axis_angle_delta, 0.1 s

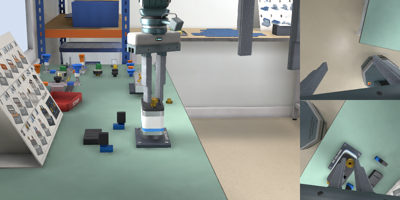R 638 -36 130, 0 0 -100, 100 10 0, 23. L 622 403 307, 0 0 -100, 0 -100 0, 128. Base. Camera 1125 1062 439, -39 -89 -26, -92 40 1

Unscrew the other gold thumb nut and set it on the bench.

right position: 0.1 0.0 0.0; rotation: -0.01 0.01 1.00 6.7; gripper: 1.9
left position: 0.0 0.0 0.0; rotation: 0.65 -0.76 0.01 0.1
base: 0.0 0.0 0.0
